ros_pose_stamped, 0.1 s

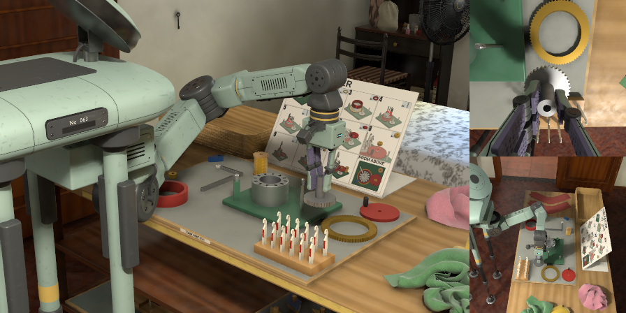R 588 -248 152, 0 -1 -100, 1 -100 1, 20. Base. Camera -648 -1124 763, 69 64 -34, 68 -73 1
pose: {position: {x: 0.5877, y: -0.2480, z: 0.1523}, orientation: {x: 1.000, y: 0.003, z: 0.001, w: 0.004}}
gripper: {position: 0.0196}
base: {forward: 0.0000, left: 0.0000, turn_left: 0.000}

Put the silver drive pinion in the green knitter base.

pose: {position: {x: 0.6201, y: -0.1984, z: 0.1764}, orientation: {x: 1.000, y: 0.003, z: 0.001, w: 0.001}}
gripper: {position: 0.0000}
base: {forward: -0.0002, left: 0.0001, turn_left: 0.000}
